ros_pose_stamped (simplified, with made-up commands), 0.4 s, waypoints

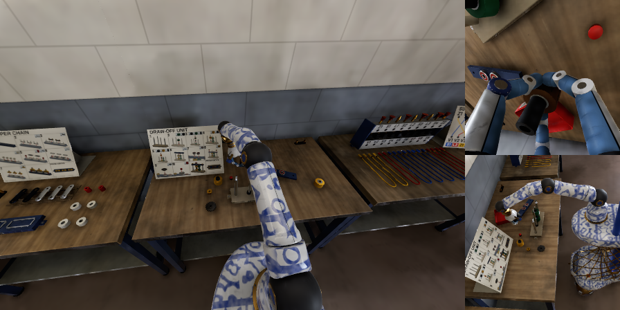R 642 39 965, -11 -36 -93, 81 50 -29, 31, tips 0 -8 145, 7 4 145, -47 27 146. Base. Camera 23 145 1621, 73 -6 -68, -8 -100 0
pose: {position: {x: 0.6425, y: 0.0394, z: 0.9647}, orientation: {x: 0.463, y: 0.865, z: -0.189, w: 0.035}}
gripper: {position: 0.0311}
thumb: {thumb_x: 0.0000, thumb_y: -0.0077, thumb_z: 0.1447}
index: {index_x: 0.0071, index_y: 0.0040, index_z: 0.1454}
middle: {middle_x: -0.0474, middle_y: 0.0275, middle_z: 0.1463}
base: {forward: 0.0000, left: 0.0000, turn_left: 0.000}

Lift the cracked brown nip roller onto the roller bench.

pose: {position: {x: 0.6427, y: 0.0388, z: 0.9033}, orientation: {x: 0.464, y: 0.865, z: -0.187, w: 0.038}}
gripper: {position: 0.0161}
thumb: {thumb_x: -0.0010, thumb_y: -0.0028, thumb_z: 0.1420}
index: {index_x: -0.0049, index_y: 0.0040, index_z: 0.1394}
middle: {middle_x: -0.0306, middle_y: 0.0184, middle_z: 0.1444}
base: {forward: 0.0001, left: 0.0000, turn_left: 0.000}
